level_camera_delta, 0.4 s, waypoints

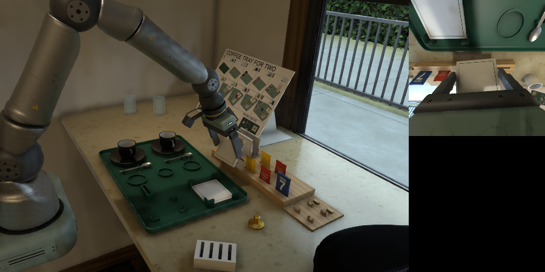R 84 475 922, 32 94 13, -55 7 83, 99. Base. Camera 566, 1 43 90, 100 -3 0

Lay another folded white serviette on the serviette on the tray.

R477501435467505554494 B500500500
